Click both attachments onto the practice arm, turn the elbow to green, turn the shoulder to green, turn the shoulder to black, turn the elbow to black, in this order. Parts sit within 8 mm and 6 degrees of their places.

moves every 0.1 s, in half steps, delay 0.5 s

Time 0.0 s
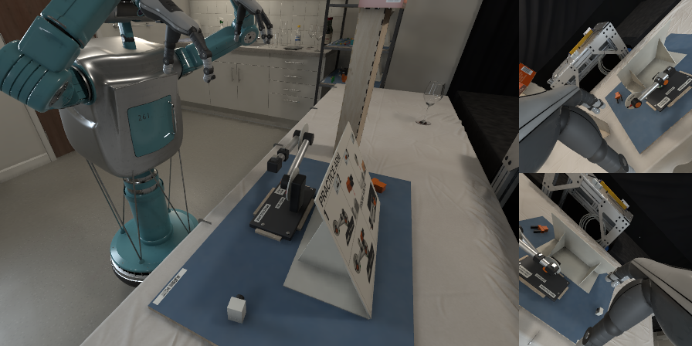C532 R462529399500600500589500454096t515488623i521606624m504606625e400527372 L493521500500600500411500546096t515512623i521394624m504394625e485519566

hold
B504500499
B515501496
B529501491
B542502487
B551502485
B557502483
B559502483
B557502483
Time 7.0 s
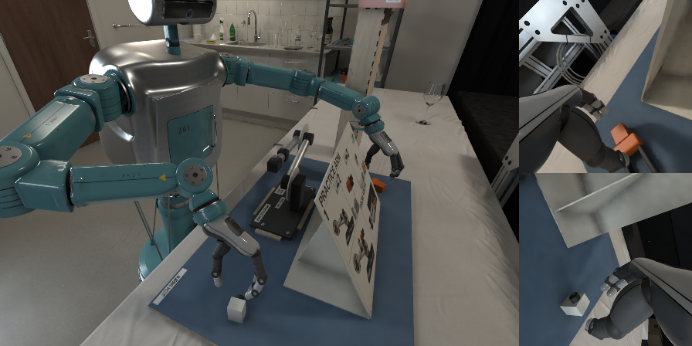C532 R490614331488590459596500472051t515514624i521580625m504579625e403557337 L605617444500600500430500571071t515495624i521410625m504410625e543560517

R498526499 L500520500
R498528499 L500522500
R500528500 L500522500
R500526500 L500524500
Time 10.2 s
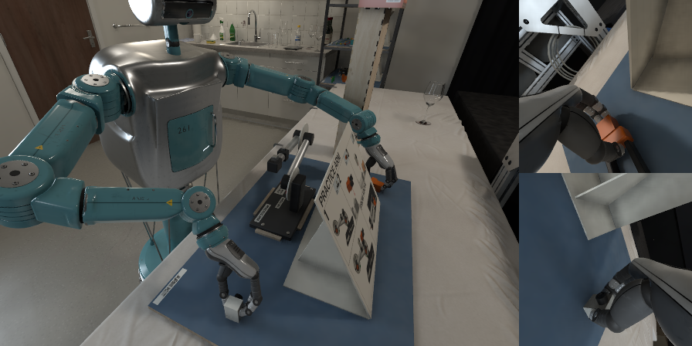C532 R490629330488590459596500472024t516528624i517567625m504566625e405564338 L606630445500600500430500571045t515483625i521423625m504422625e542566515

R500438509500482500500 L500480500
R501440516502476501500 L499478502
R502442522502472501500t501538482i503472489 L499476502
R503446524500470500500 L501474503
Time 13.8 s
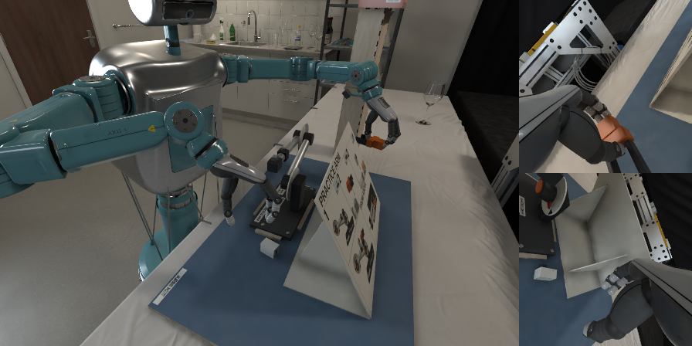C532 R497590353508594468599496513062t515508625i521585626m504585625e403549336 L600590453500600500430500572045t516482625i522423625m505422625e542550530

R509516514507520499500 L474466516e491482522
R509516514507520499500 L472468515
R509516514508520497500 L470470518
R511518513510518498500 L470474518500502500500
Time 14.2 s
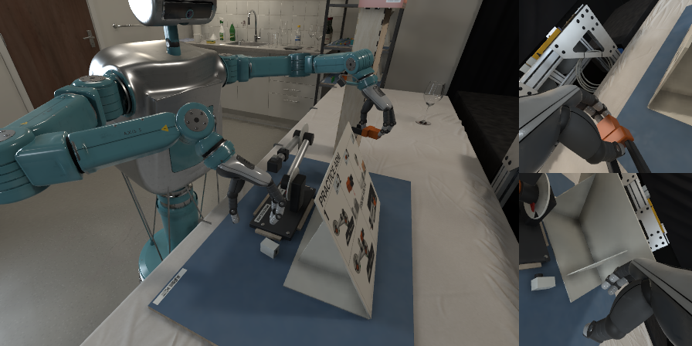C532 R499592356504596473600495499062t515508625i521585626m504585625e408550336 L595582456500600500431500572045t516482625i522423625m505422625e541547534

R511518513509518500500 L470474518
R511518513507520499500e527504505 L470478518
R509520514507520499500 L470480518
R510520512507520499500 L468484517
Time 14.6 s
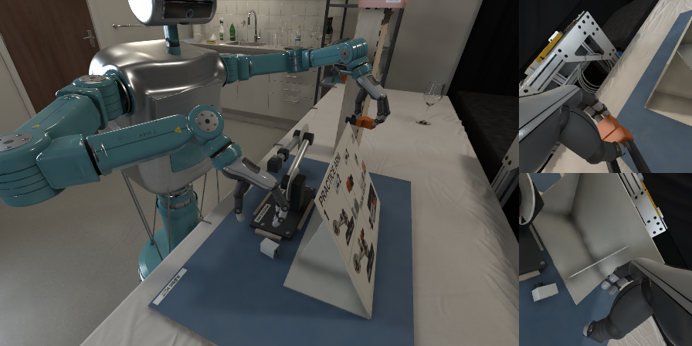C532 R501595359501598479599495484062t515508625i521585626m504585625e413552337 L590575460500600500432500573045t516482625i522423625m505422625e539544539

R510522512509520500500 L468482515
R509522514510520498500 L468484515
R509524514508518497500 L466484514
R509524514507518499500 L466486514
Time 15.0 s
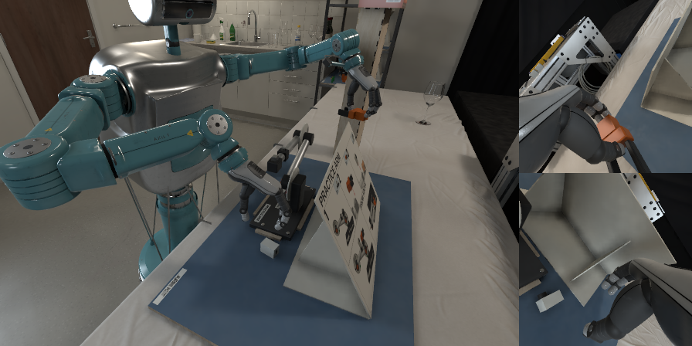C532 R504599362499599485595496469062t515508625i521585626m504585625e418554338 L583570463500600500432500573045t516482625i522423625m505422625e537543544

R509526514507518499500 L463486515
R508530515507516499500 L461486514
R509538518505512498500 L460488511
R508546515504510497500 L461490509
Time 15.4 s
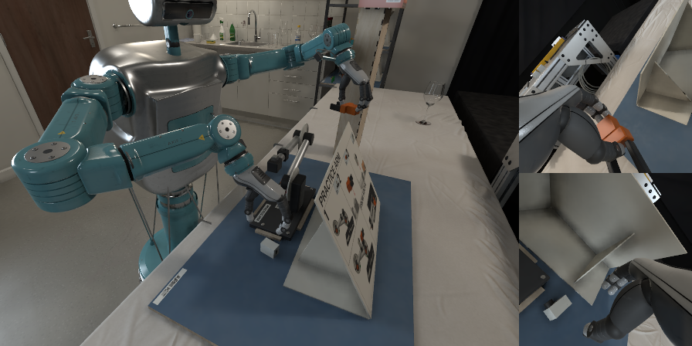C532 R506604365498600492590498456062t515508625i521585626m504585625e423557339 L577566467500600500432500573045t516482625i522423625m505422625e535542548

R507552513504508497500 L461492509
R505550507504506497500e505522507 L462492508
R503544504 L467494508e489492517
R500538500 L471496508
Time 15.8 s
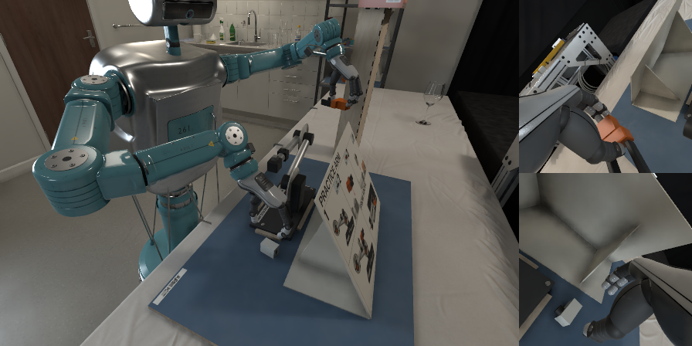C532 R507609368498600498583500444062t515508625i521585626m504585625e427561341 L569563470500600500432500573045t516483625i522423625m505422625e532542552

R500534500 L474498507
R500528500 L478500507
R500522500 L484498505
R500516500 L487498504499502502500
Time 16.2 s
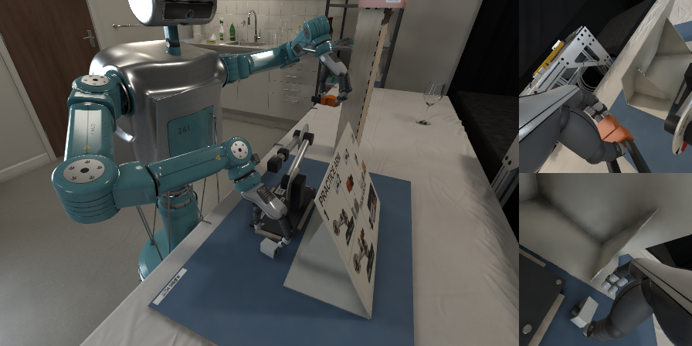C532 R509620371500600500579501439062t515508625i521585626m504585625e429567343 L560561472500600500432500573045t516483625i522423625m505422625e530542555

R499512502 L489500503
R499506502
R500502500 L497500501
hold
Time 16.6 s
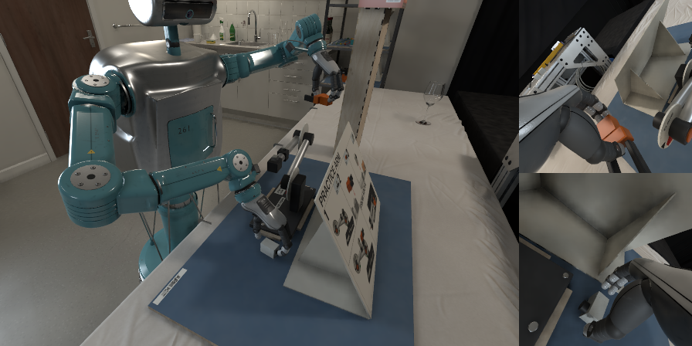C532 R509627371500600501579501439062t515508625i521585626m504585625e429570344 L555561473500600500432500573045t516483625i522423625m505422625e528541558

hold
Rm500499500
Rt500506500i500494500m500494500
Rt500511500i500489500m500488500
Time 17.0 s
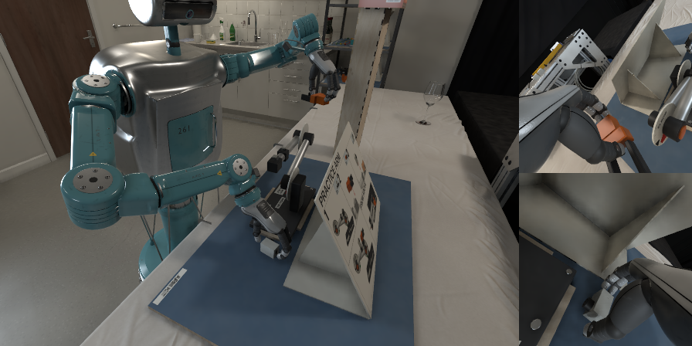C532 R509630371500600501579500439062t515508625i521585626m504585625e429571345 L553561474500600500433500574045t516483625i522423625m505422625e528541559

Rt500511500i500489500m500488500
Rt500510500i500488500m500488500
Rt500510500i500494500m500495500
Rt500499500i500499500m500499500
Rt501504499i500498499m500499499
Rt501508498i500494499m500496499
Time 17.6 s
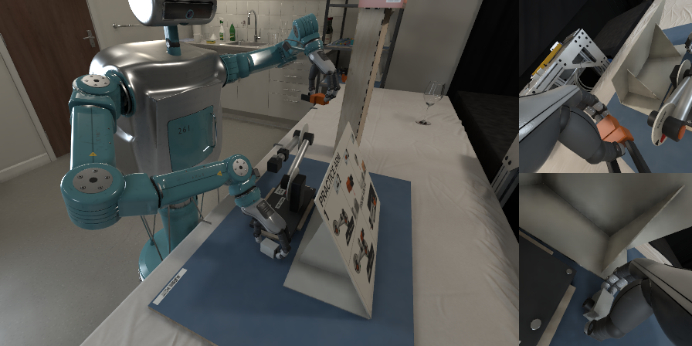C532 R509630371500600501579500439052t515513625i521580626m504580625e429571345 L552561474499600500433500574045t516483625i522423625m505422625e528541559

Rt501512497i499492498m500495498
hold
Rt501513497i499491498m500494498
hold
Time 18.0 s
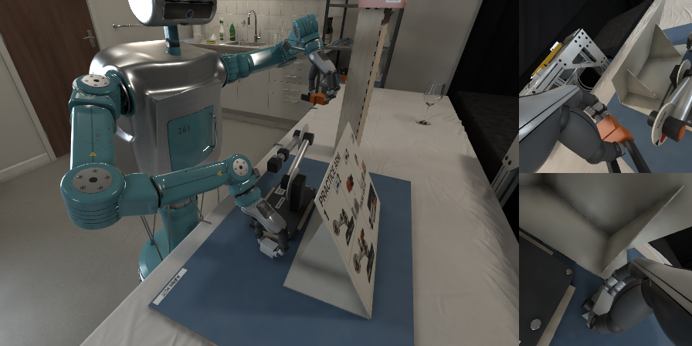C532 R509630371500600501579500439040t515518625i521573626m504572626e429571345 L552561474499600500433500574045t516483625i522423625m505422625e528541559

Rt500513498i500492499m500495499 Lt505458484m500515496
R499498497500496500500
R497496496500490500500
R495494493498486499500
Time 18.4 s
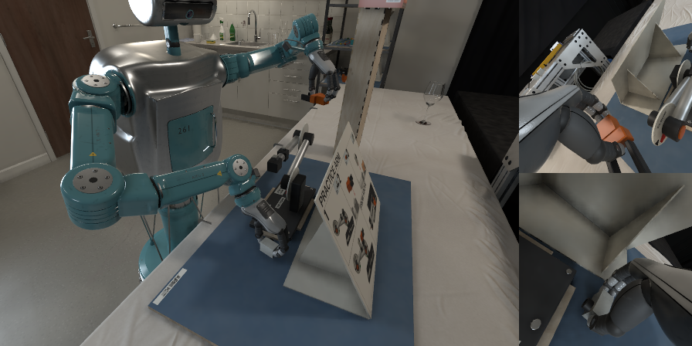C532 R509630371500600501579500439037t515519624i521571625m504571625e429571345 L552561474499600500433500574045t516483625i522423625m505422625e528541559

R495496493498480499500
R495500493500474500500
R494500490502472501500
R494500490502472501500
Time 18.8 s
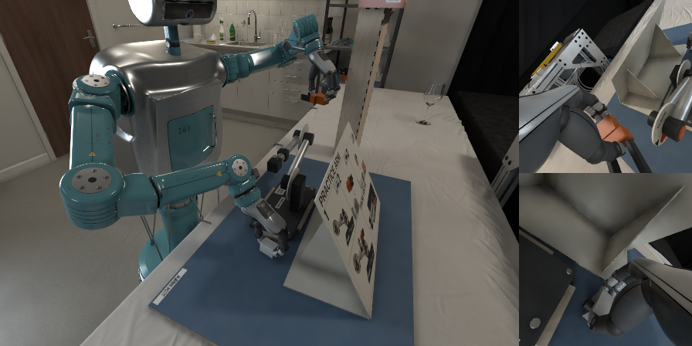C532 R509629371500600501581500441037t515519624i521571626m504571625e428571345 L553561474499600500433500574045t517482624i522423625m505422625e528541559

R494500490500470500500e477482488
R494500490500470500500e479480489
R494498490500470500500
R494498490500470500500
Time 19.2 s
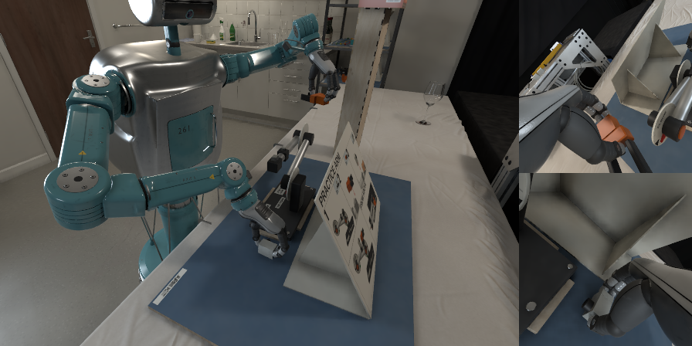C532 R508629369500600500589500455037t515519624i521571626m504571625e424570343 L553561474499600500433500574045t517482624i522423625m505422625e528541559

R495500493501468498500
R495502493500468500500
R494502490500470500500
R494500490500470500500
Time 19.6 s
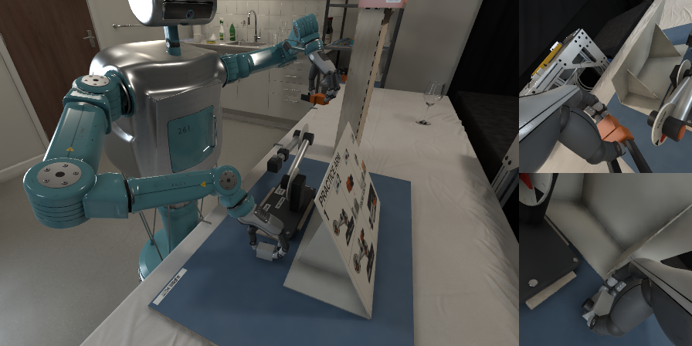C532 R507629367500600500597500475037t515519624i521571626m504571625e419566340 L553561474499600500433500574045t517482624i522423625m505422625e528541559

R496500491500470500500
R495500493502472501500
R495500493502476501500
R495502493500478500500
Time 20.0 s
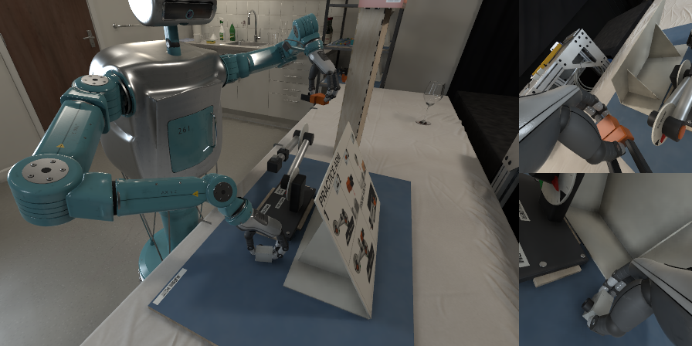C532 R505629365500600500600500498037t515519624i521571626m504571625e416564339 L552561474499600500433500574045t517482624i522423625m505422625e528541559

R497502494500484500500e501490498
R497502496500490500500
R498500499500494500500
Rt500512498
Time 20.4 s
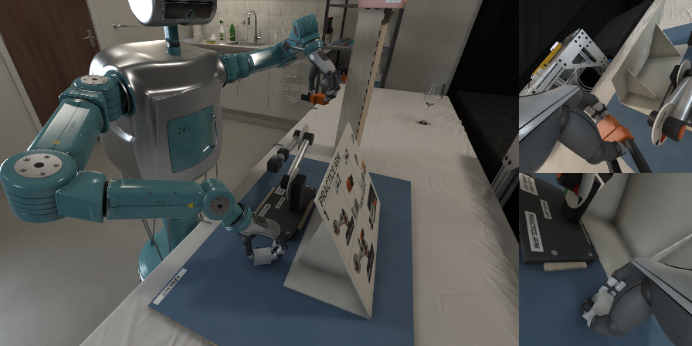C532 R504629364500600501598500519037t515519624i521571626m504571625e414561338 L553561474499600500433500574045t517482624i522423625m505422625e528541559

Rt500506499i500496499m500498499
Rt500499500i500501500m500501500
hold
Rt500499500i500502500m500502500
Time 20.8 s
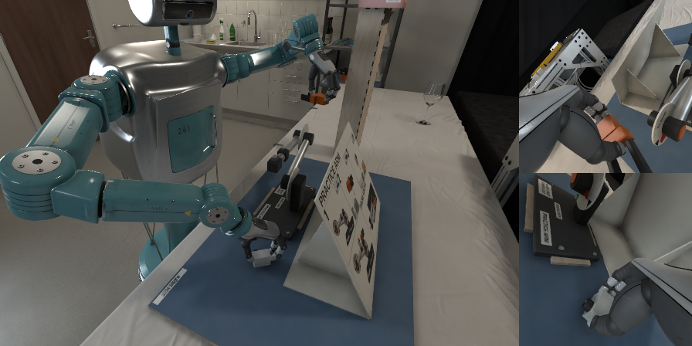C532 R504629363500600500596500529037t515519624i521571626m504571625e414560338 L553561474499600500433500574045t517482624i522423625m505422625e528541559

Rt500498500i500502500m500502500
Rt500497500i500503500m500503500
Rt500492500i500510500m500510500
Ri500511500m500510500
Rt501495500i500508500 Lt503458484
hold
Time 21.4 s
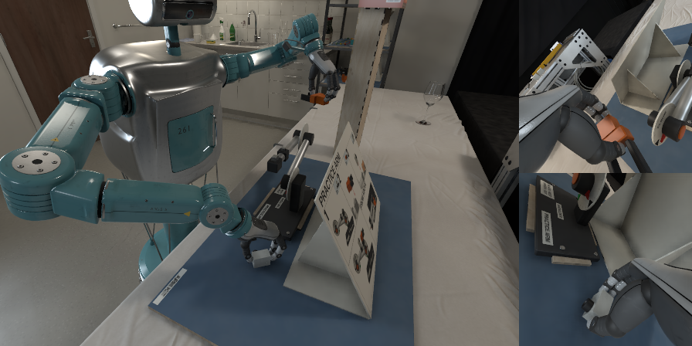C532 R503629362500600501596500529041t514517624i521573626m504573625e414560338 L552561474499600500433500574045t517482624i522423625m505422625e528541559

hold
hold
hold
R500494500
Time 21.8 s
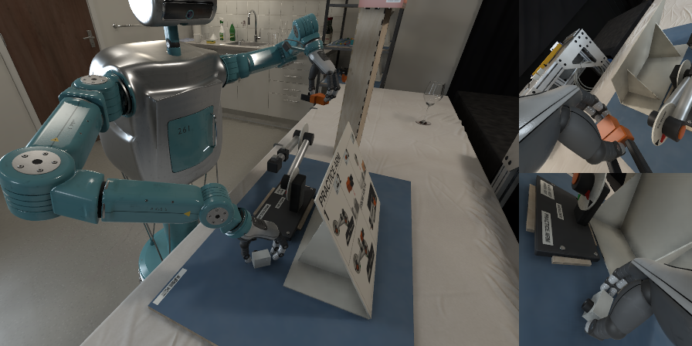C532 R503629363500600501596500529056t514511624i521582626m504581626e414560338 L552561474499600500433500574045t517482624i522423625m505422625e528541559

R500484500500502500500
R501470498502504501500
R501462498504506500500
R501464498506510501500
R499472497509516500500
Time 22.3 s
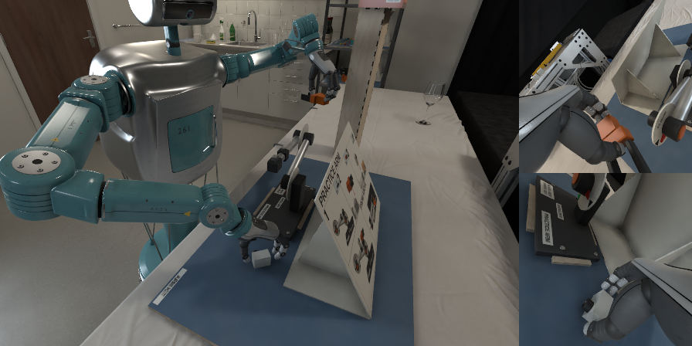C532 R503629363500600501596500529060t515509624i521584626m504584625e414560338 L552561474499600500433500574045t516482624i522423625m505422625e528541559

R497480496512522499500
R497484496513524497500
R496488498514526498500
R495492497514526498500
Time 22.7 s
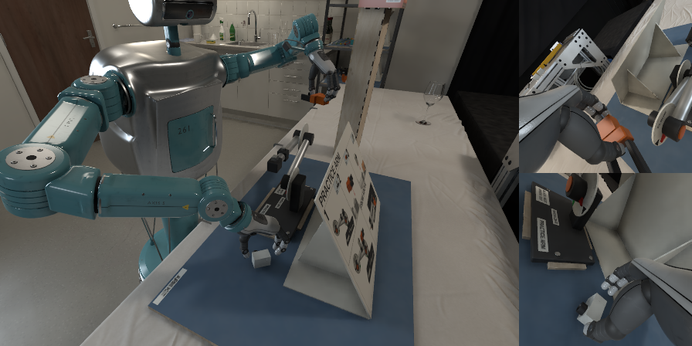C532 R504624362500600502596500527061t515509624i521584626m504584625e413558337 L553561474499600500433500574045t516482624i522423625m505422625e528541559

R493494496514526498500
R490494497513528497500
R490494497513528497500
R492494498513526497500
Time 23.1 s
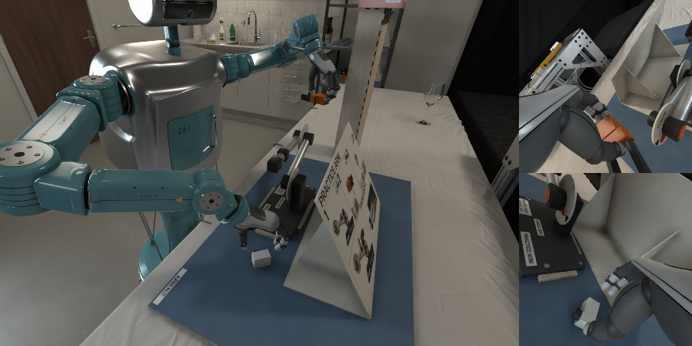C532 R503619362501600510599498513061t515509624i521584626m504584625e410556337 L552561474499600500433500574045t516482624i522423625m505422625e528541559

R493496496514526498500e482498500
R492498498514526498500e482498500
R490498497513526497500
R490498497513526497500
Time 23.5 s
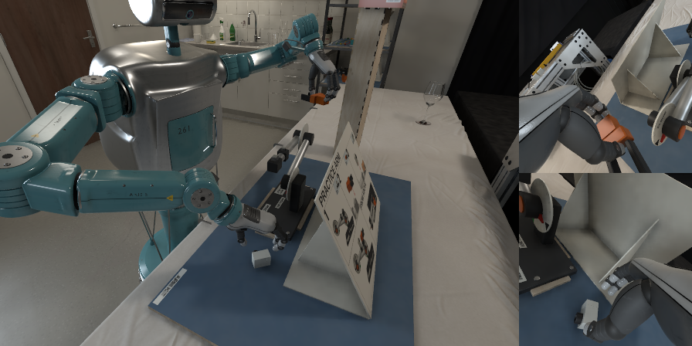C532 R502617362505598519600496492061t515509624i521584626m504584625e406557337 L553561474499600500433500574045t516482624i522423625m505422625e528541559

R493498496513526497500
R495500497514528498500
R497500501513528497500
R497500501512526495500
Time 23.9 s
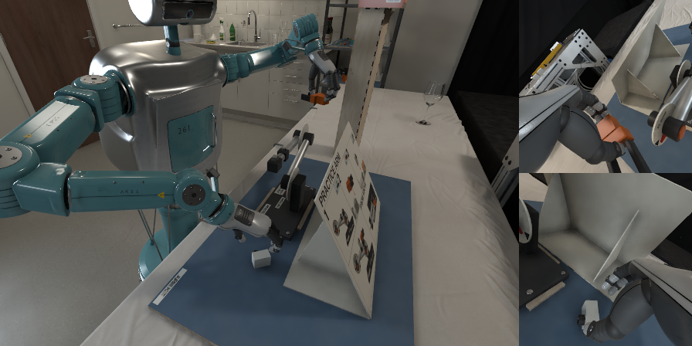C532 R501616362512596527596496473061t515509624i521584626m504584625e402557337 L553561474499600500433500574045t516482624i522423625m505422625e528541559

R497500501511526492500
R497502501509526491500
R497504501508526488500
R498504499508526488500
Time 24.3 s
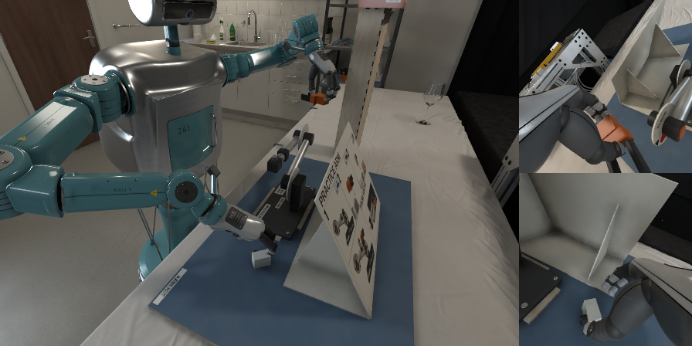C532 R499616361519592533589498454061t515509624i521584626m504584625e399559337 L552561474499600500433500574045t516482624i522423625m505422625e528541559

R497504501508528488500
R497504501508528488500
R498504504508526488500
R499506502510526489500
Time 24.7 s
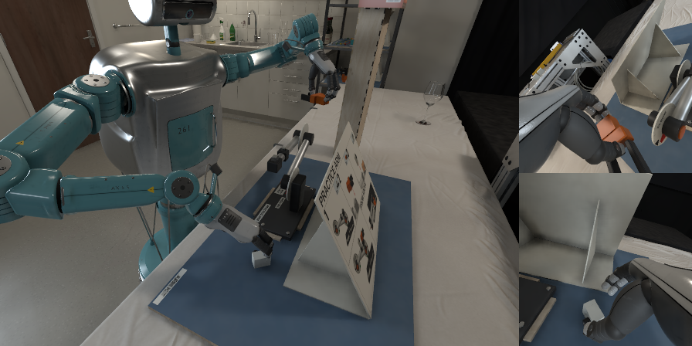C532 R499616361530588536578499437061t515509624i521584626m504584625e396562337 L552561474499600500433500574045t516482624i522423625m505422625e528541559

R497508501509528491500e503516504
R497508501507528490500e503518504
R496510503508526488500e505522507
R496510503508526488500
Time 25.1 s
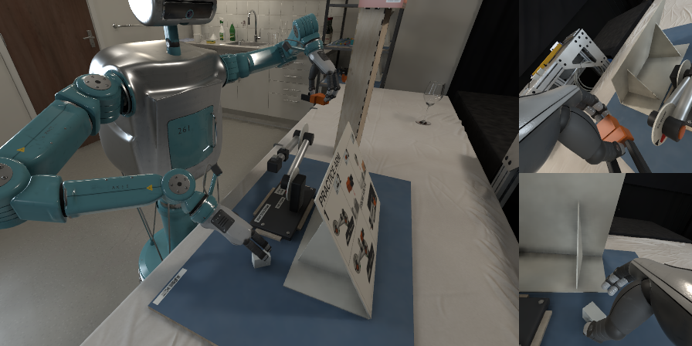C532 R499616361545583533564497423061t515509624i521584626m504584625e394566339 L553561474499600500433500574045t516482624i522423625m505422625e528541559

R499510502507524490500
R499514502506520492500
R501528503503512495500
R503538504
